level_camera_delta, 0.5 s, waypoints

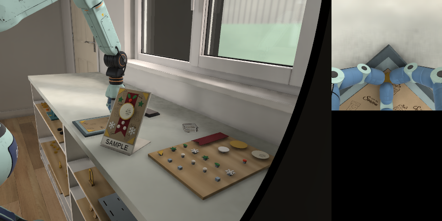R -205 364 1010, 0 100 0, 80 0 -60, 9, tips 0 -12 132, 12 6 132, -10 6 132. Base. Camera 373, 1 31 95, 100 -4 0

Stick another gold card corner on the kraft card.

R500500500500500500507t500495500i504502500m496502500 B500500500
